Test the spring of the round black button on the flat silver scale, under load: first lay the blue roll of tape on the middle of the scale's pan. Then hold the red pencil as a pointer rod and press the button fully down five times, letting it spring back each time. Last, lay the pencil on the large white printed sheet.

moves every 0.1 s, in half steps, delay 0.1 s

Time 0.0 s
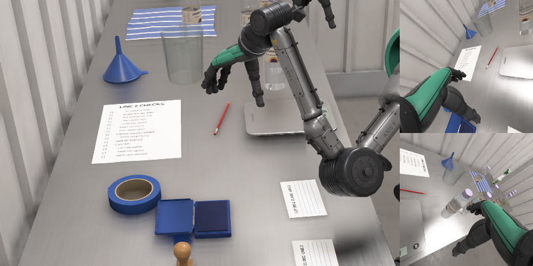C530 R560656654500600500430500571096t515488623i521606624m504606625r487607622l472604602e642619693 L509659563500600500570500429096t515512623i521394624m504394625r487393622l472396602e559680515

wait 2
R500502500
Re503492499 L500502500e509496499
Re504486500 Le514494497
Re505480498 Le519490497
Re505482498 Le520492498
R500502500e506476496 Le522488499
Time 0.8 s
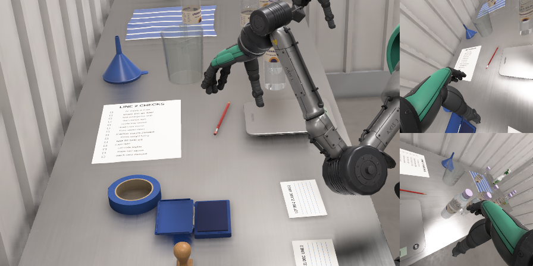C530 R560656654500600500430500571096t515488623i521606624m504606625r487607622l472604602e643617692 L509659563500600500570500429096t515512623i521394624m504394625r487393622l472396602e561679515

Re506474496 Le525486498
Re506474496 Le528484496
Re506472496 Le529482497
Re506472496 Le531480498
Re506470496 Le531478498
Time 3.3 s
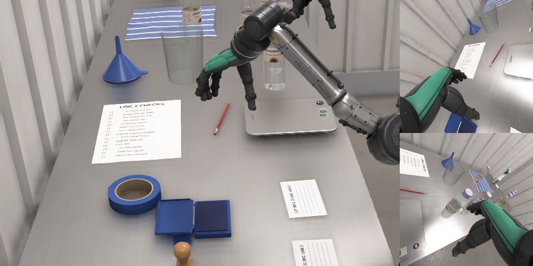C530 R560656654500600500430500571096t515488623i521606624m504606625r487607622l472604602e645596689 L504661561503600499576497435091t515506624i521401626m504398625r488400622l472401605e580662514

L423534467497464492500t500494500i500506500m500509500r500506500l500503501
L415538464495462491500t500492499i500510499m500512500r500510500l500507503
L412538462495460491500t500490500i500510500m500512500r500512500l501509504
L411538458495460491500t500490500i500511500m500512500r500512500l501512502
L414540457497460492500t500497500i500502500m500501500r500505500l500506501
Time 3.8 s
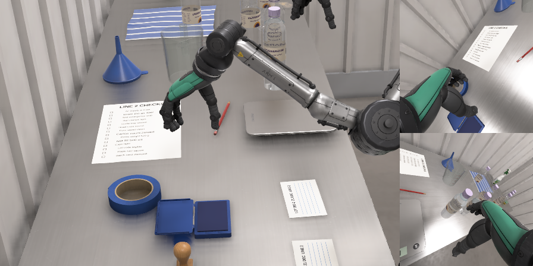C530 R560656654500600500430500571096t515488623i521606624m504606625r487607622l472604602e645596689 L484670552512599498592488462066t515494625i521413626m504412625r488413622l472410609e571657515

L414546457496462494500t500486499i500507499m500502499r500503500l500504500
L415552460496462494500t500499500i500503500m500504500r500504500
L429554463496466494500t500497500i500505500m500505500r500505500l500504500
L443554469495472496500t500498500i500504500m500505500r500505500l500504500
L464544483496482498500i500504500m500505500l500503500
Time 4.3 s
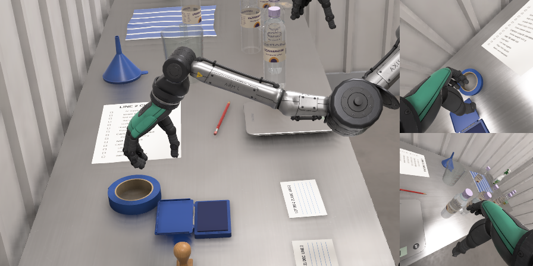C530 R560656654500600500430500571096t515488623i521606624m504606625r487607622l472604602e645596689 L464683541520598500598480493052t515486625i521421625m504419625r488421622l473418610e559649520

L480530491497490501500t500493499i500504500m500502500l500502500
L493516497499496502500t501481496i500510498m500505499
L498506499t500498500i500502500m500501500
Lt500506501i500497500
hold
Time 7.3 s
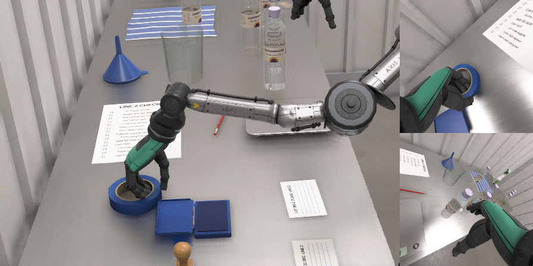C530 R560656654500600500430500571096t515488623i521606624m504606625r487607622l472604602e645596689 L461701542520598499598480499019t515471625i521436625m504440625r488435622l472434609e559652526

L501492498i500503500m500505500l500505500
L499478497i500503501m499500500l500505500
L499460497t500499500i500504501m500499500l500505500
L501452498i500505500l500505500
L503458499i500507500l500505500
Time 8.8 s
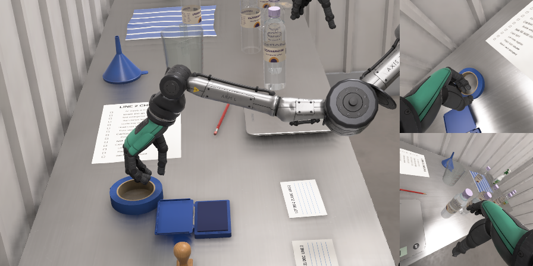C530 R560656654500600500430500571096t515488623i521606624m504606625r487607622l472604602e645596689 L462691542518598500598482500020t515471624i521436625m504436625r488434622l472436609e559650524

L507510499500500526500t500509500m500491500l500488500
L509512499501500529500m500495500l501493500
L509512499502500527500i500499500
L507510499500500522500r500499500e539520486
L504512500500500515500
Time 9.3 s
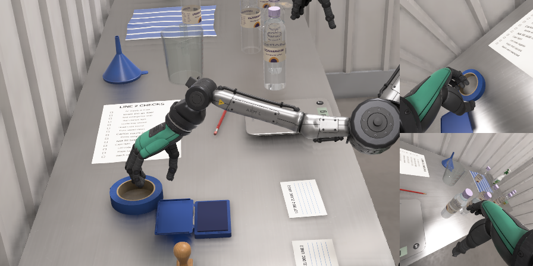C530 R560656654500600500430500571096t515488623i521606624m504606625r487607622l472604602e645596689 L463694541496600500600504500044t515482624i521424625m504424625r488424622l473421610e569658519

L503518499
L503526499
L500530500
L499530502
L501526503
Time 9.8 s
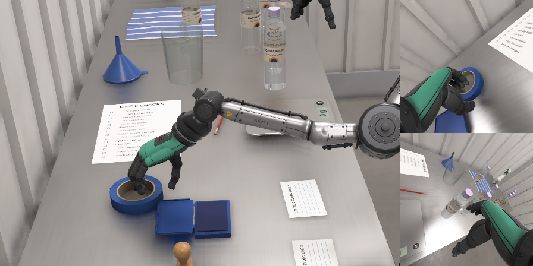C530 R560656654500600500430500571096t515488623i521606624m504606625r487607622l472604602e645596689 L463700541491600500600509500044t515483624i521424625m504424625r488423622l473421610e573661518

L502516501
L503508499
hold
hold
Lt500495500i500505500m500505500r500505500l500503500
hold
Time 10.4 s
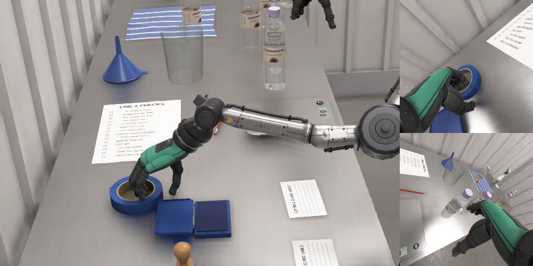C530 R560656654500600500430500571096t515488623i521606624m504606625r487607622l472604602e645596689 L463703541491600500600509500044t515483624i521424625m504424625r488423622l473421610e574662519

Lt500495500i500505500m500505500r500505500l500503500
Lt500496500i500504500m500505500r500505500l500504500
Lt500496500i500504500m500505500r500505500
Lt500496500i500504500m500505500r500505500l500504500
Lt500496500i500504500m500505500r500499500l500504500
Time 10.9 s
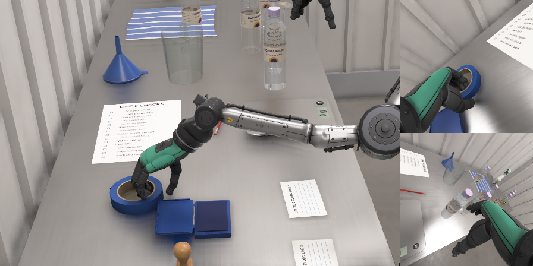C530 R560656654500600500430500571096t515488623i521606624m504606625r487607622l472604602e645596689 L463703541491600500600509499029t515476624i521431625m504432625r488431622l473426610e574662519

Lt500496500i500504500m500505500l500504500
Lt500495500i500505500m500505500l500505500
Lt500495500i500505500m500505500l500505500
Lt500496500i500505500m500505500l500506500
Li500505500m500505500l500506500
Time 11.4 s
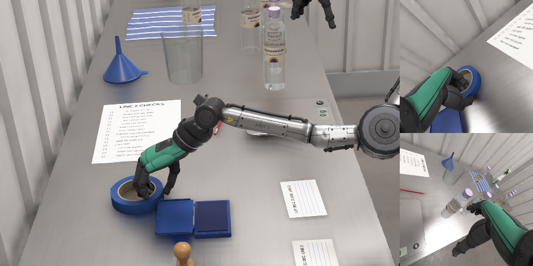C530 R560656654500600500430500571096t515488623i521606624m504606625r487607622l472604602e645596689 L463702541491600500600509499016t515470625i521438625m504439625r488430622l472432610e574662519

Li500501500m500501500r500501500l500507500
Lt501486496i500506498m500503498r500502499l500507500
L500496500t502473490i499512495m500506497r500504499
L500484500t504466484i499517492m500509495r500504499
L499466502i499518492l501501500
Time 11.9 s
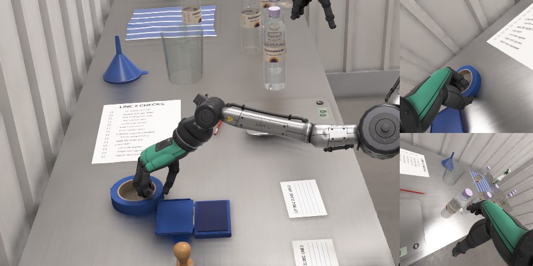C530 R560656654500600500430500571096t515488623i521606624m504606625r487607622l472604602e645596689 L463702541491600500600509499011t516467624i521440626m504442625r488432621l472441610e574661519

L497450501t503469486i499520492m501511495l500503499
L497448501m501512495r500503500
L498456499
L500472500
hold
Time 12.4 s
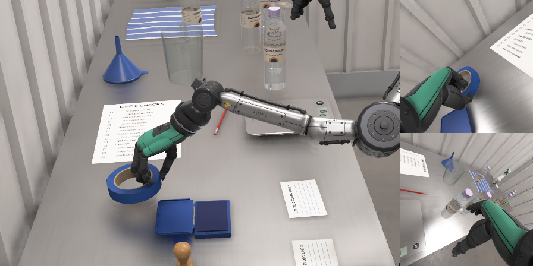C530 R560656654500600500430500571096t515488623i521606624m504606625r487607622l472604602e645596689 L463692542491600500600509500010t516465624i519439626m503442626r487435621l472445609e572659517

Lt502470486i501522491r500502499
hold
hold
L508490506500504500500
L518482514500508500500
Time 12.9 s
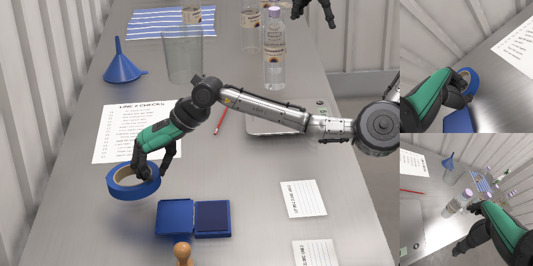C530 R560656654500600500430500571096t515488623i521606624m504606625r487607622l472604602e645596689 L463691542491600500600509500009t516465624i517439625m503442626r487436621l472445609e572659517

L534478527500514500500t501470486
L546478539499522502500
L561480550500530500500
L572482556500536500500
L578486561500538500500t500471487
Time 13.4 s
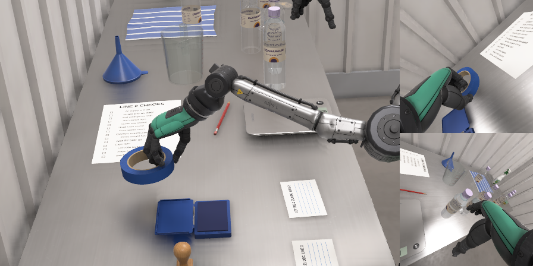C530 R560656654500600500430500571096t515488623i521606624m504606625r487607622l472604602e645596689 L472686549491600501598509485009t516465624i517439625m503442626r487436621l472445609e577660514

L581492565500538500500
L583496566501538498500
L582498567501540498500e531502483
L583500566501540498500e529500482
L583502566501540498500
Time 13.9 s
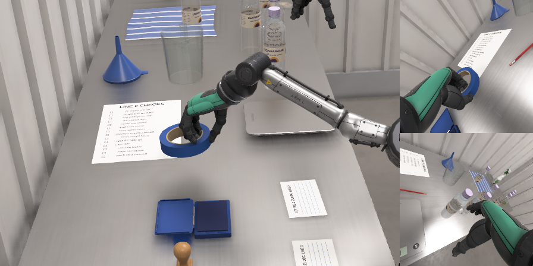C530 R560656654500600500430500571096t515488623i521606624m504606625r487607622l472604602e645596689 L492684565492600504588509454009t516465624i517439625m503442626r487436621l472445609e586663510

L580502567501540498500t499471486i502523490m501511494r500500501
L577500570500540500500
L576502567500538500500t499471487r501503500
L578506566501538498500
L578508566503538499500r500504499
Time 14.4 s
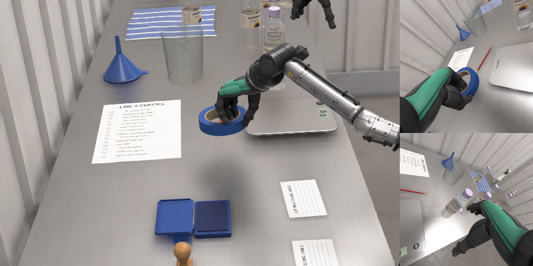C530 R560656654500600500430500571096t515488623i521606624m504606625r487607622l472604602e645596689 L512685582493600505568509427009t514465624i516439625m503442625r488436621l472445609e591663508

L578506566503540499500
L581510565501538498500
L579514564500536500500
L570516556500532500500
L555518545503528499500
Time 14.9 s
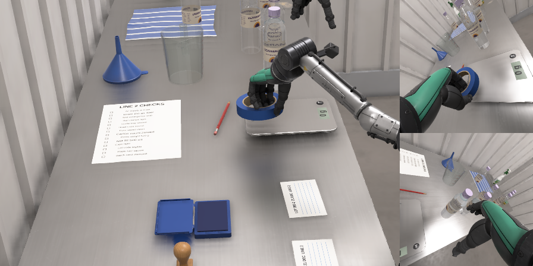C530 R560656654500600500430500571096t515488623i521606624m504606625r487607622l472604602e645596689 L532688599496600507540508409010t514465624i516440625m503442625r487437621l472445609e591662508

L535520530503520499500
L521520518502512501500
L510512507
L506504502
L502498501501500498500
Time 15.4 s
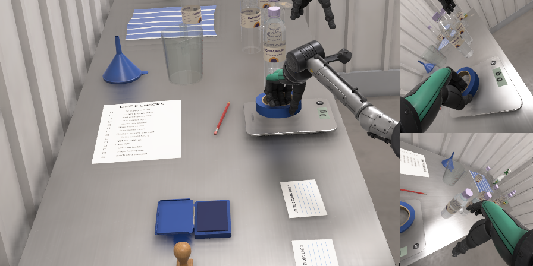C530 R560656654500600500430500571096t515488623i521606624m504606625r487607622l472604602e645596689 L541692606497600508525509404010t514465624i516440625m503442625r487437621l472445609e590663508

hold
Lt499471487i504523490
hold
L501506498
L502518494
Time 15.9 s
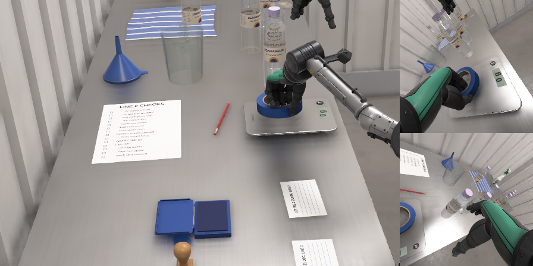C530 R560656654500600500430500571096t515488623i521606624m504606625r487607622l472604602e645596689 L541692606498600509526509404010t514466624i517440625m503442625r487437621l472445609e590663508

L503528493i502521491
L502528494
L501522498t499484495i502512496m501506498r500502500
Lt500501500i499500500m500501500r500501500
Li499499500m500499500r500499500l500499500
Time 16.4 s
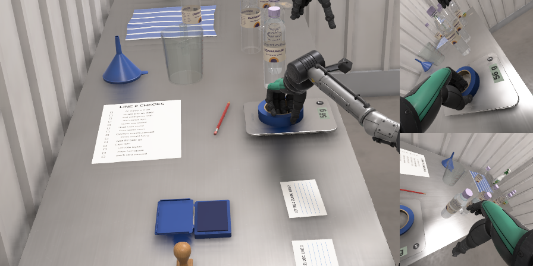C530 R560656654500600500430500571096t515488623i521606624m504606625r487607622l472604602e645596689 L541698605498600509525509404010t514466624i518440625m503442625r487437622l472445609e592663508

L501504498t499501500i499498500m500498500r500498500l499497500
Lt500501500i500498500m500497500r500497500
Lt500502500i500497500m500497500r500497500l500496500
Lt500507500i501491500m500491500r500492500l499486501
Lt500511500i502489500m501488500r500490500l500481501
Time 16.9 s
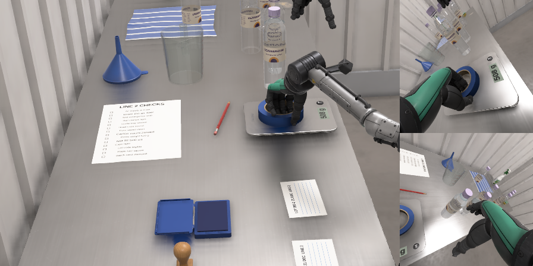C530 R560656654500600500430500571096t515488623i521606624m504606625r487607622l472604602e645596689 L542698605497600509526509404016t514469624i517437625m503439626r487434622l472444608e593663508

Li503492500l500482501
Lt501505500i502497500r500498500l501486499
Lr500501500l502487499
Li501500500l501496500
L500494500l500504501
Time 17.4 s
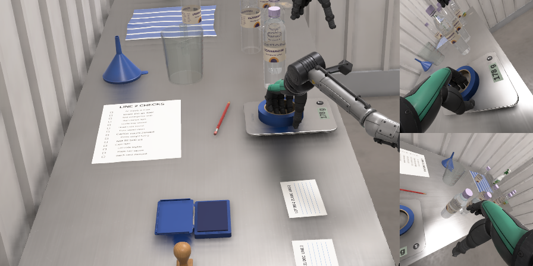C530 R560656654500600500430500571096t515488623i521606624m504606625r487607622l472604602e645596689 L542699605498600509526509404038t515480624i520427625m504427626r487425622l473419608e593663508

L497482501l499507501
L499468502
L502456501l500502500
L503456499
L500462500
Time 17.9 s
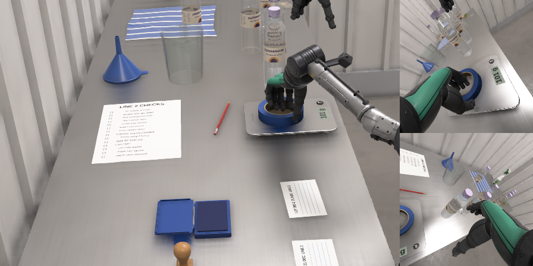C530 R560656654500600500430500571096t515488623i521606624m504606625r487607622l472604602e645596689 L541693605498600509526509404038t515480624i521427625m504427626r487426622l472424609e591662508

L500476500
hold
hold
hold
Lt500501500i500498500m500501499
Lt500507501i499491501m500509495r500506498l500502500
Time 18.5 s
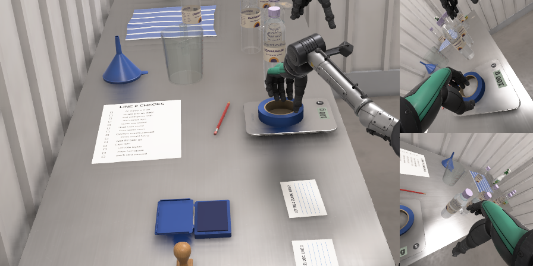C530 R560656654500600500430500571096t515488623i521606624m504606625r487607622l472604602e645596689 L542688605498600509526509404038t515480624i521427625m504427626r487426622l472424609e589662507

Lt500519501i497479501m501525477r501520487l503515496
Lt500525500i495474499m502526462r502531468l506533480
Lt500524498i495478497m503517460r502526454l506533463
Lt500515497m502505475r501513464l502518460
Lm500502491r501503482l501504473
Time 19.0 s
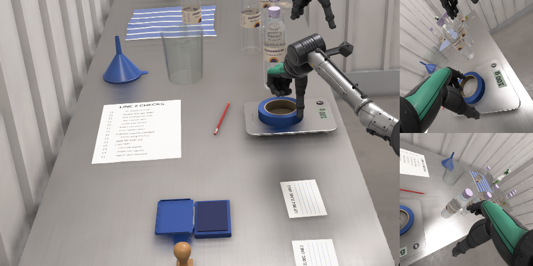C530 R560656654500600500430500571096t515488623i521606624m504606625r487607622l472604602e645596689 L542688605498600509526509404067t515508624i516396624m506456582r490460580l478461580e589662507

Lm500500495l501500488
Lr500499495
Ll500500498
L500498500t500494502i500502501
L495490502500496500500t500488501i500507501
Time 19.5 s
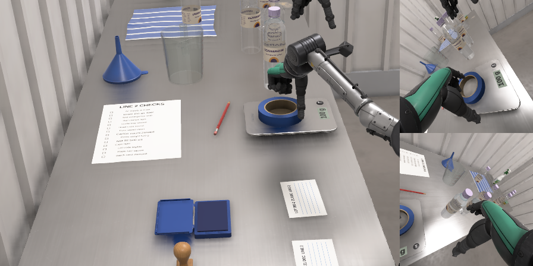C530 R560656654500600500430500571096t515488623i521606624m504606625r487607622l472604602e645596689 L542688605498600509526509404071t515512623i515396624m506456574r490460567l479461560e589662507

L490482504500492500500t500485500i500512501
L478480510498486499500t500489498i500513498
L470484515498478499500t500492494i500512492
L459490520498470499500t500490487i500512484
L454496522498464499500t501490485i501510485
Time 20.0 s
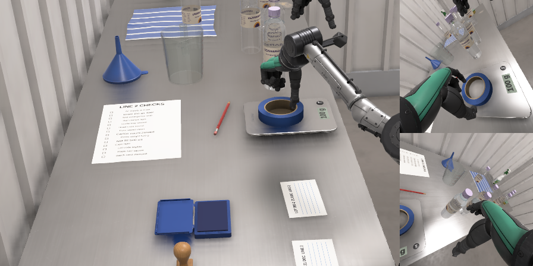C530 R560656654500600500430500571096t515488623i521606624m504606625r487607622l472604602e645596689 L537684607497600508537508408042t515493621i515415620m506456574r490460567l479461560e585662510

L449500522496462498500t501490488i501510491
L447504523497462497500t501488494i501510497
L448508526499462497500t501490498i501511500
L450512526498462499500t501491500i501505500
L452514525498460499500t500498500i500501499
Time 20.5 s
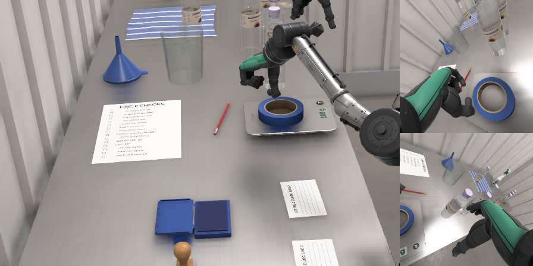C530 R560656654500600500430500571096t515488623i521606624m504606625r487607622l472604602e645596689 L523685613498600505565505424017t517476607i517432608m506456574r490460567l479461560e578665520

L451516523498460499500t500499498i501505497m500500498r500500498l500500498
L451520523498460499500t500504500i500502500m500501500r500500499l500500499
L449522522496462498500t501498500m500500501
L449524522496462498500t500496499i500503499m500500501
L449526522498462499500t500499500i500500501
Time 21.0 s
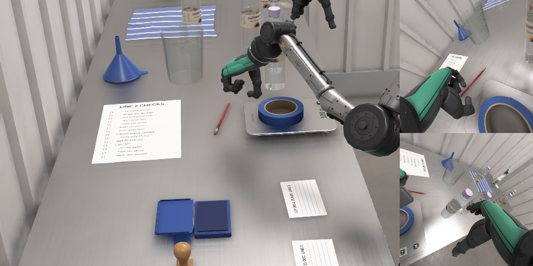C530 R560656654500600500430500571096t515488623i521606624m504606625r487607622l472604602e645596689 L511690619499600502587502451013t517474606i517435607m506457574r490460566l478461559e573669534

L455530520498466499500t500499500i500501500
L460530518498470499500t500500501i499498501
L473530512497480501500i500499500
L483526508499486502500
L492518503
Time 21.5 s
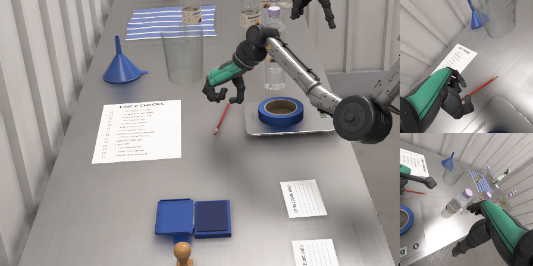C530 R560656654500600500430500571096t515488623i521606624m504606625r487607622l472604602e645596689 L501698623500600500597500474011t517472606i517435608m506457574r490460566l478461559e571670547

L497506501
L501500498500500500500
hold
hold
L496510498
L494520499
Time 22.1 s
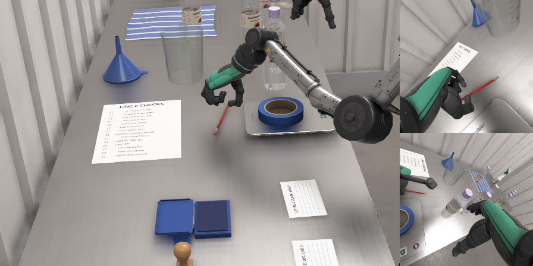C530 R560656654500600500430500571096t515488623i521606624m504606625r487607622l472604602e645596689 L500699623500600500597500476011t517472606i518435608m506457574r490460566l478461559e571671548

L494528499
L494528499
L496528498
L499522497
L501520498
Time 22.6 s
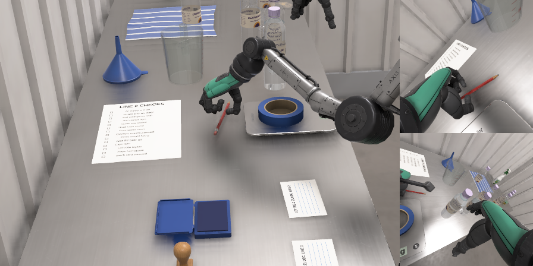C530 R560656654500600500430500571096t515488623i521606624m504606625r487607622l472604602e645596689 L499706623500600500597500476011t517472606i518435608m506457574r490460566l478461559e572672548

L501516498
hold
hold
hold
Lt500495500i500505500
hold
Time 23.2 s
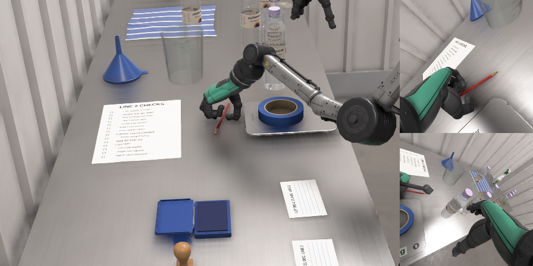C530 R560656654500600500430500571096t515488623i521606624m504606625r487607622l472604602e645596689 L499709623500600500597500476011t517472606i518435607m506457574r490460566l478461559e573672548

hold
Li500505500
Lt500499500
Lt500498500i500505500
Lt500497500i500505500
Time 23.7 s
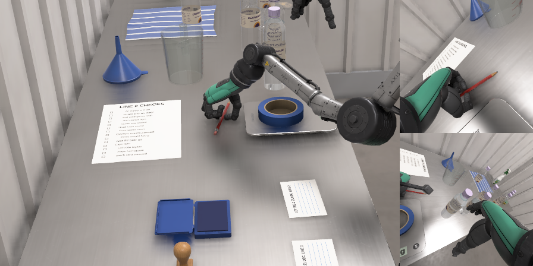C530 R560656654500600500430500571096t515488623i521606624m504606625r487607622l472604602e645596689 L499709623500600500597500476002t517466607i518442608m506457574r490460566l478461559e573672548

Lt500497500
L500502500t500497500i500505500
Lt500500499i500501499
L500498500t501498498i501503498m500500498r500500499l501500499
L502492501t501497497i501503497m500500497r500500497l501499497
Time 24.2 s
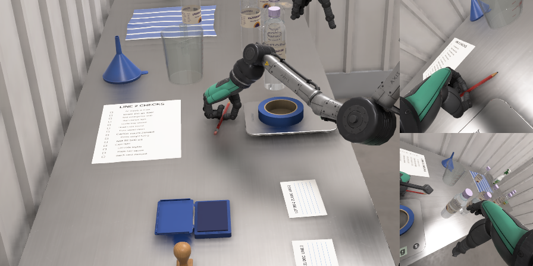C530 R560656654500600500430500571096t515488623i521606624m504606625r487607622l472604602e645596689 L498709623500600500597500476000t517464607i519446608m506457574r490460566l478461559e573672548

L500482500m500500497
L497472501t500496498i500504498m500500497r500500497l501500497
L497462501t500496499m500500497r500500497l500500498
L499454502m500500497l500500498
L500454500i501504498m500500497r500500497l500499498
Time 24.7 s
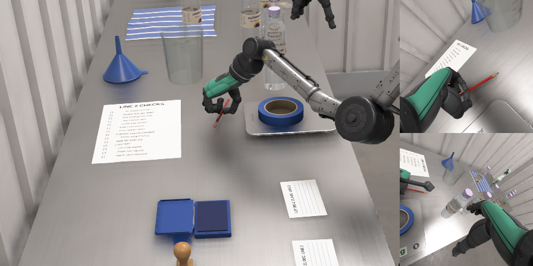C530 R560656654500600500430500571096t515488623i521606624m504606625r487607622l472604602e645596689 L498704623500600500597500476000t518464605i519446607m506456569r490460562l479460555e572671548

L502462501
L503478499i501505498m500500497r500499497l500499498
hold
hold
Lm500499498r500499499l500499499
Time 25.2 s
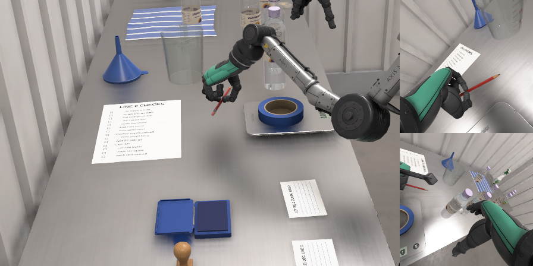C530 R560656654500600500430500571096t515488623i521606624m504606625r487607622l472604602e645596689 L499696623500600500597500476000t517464606i519447608m507456565r490460558l478459552e570670549

hold
L502496501
L505486498500504500500i501504497r500499499
L512476497500508500500
L523470492500516500500
L533470488501524498500
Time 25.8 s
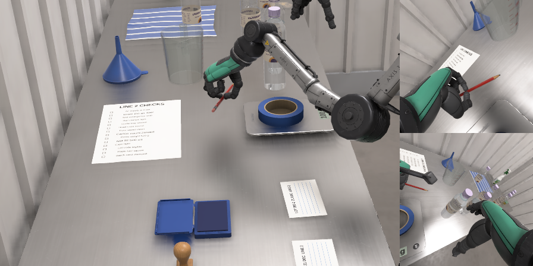C530 R560656654500600500430500571096t515488623i521606624m504606625r487607622l472604602e645596689 L500693623500600500596500472000t517464606i519447608m507455563r490458556l478458551e570670548

L543474486501532498500
L549480486501536498500
L553486488503540499500
L554490486503540499500
L555494484501540498500
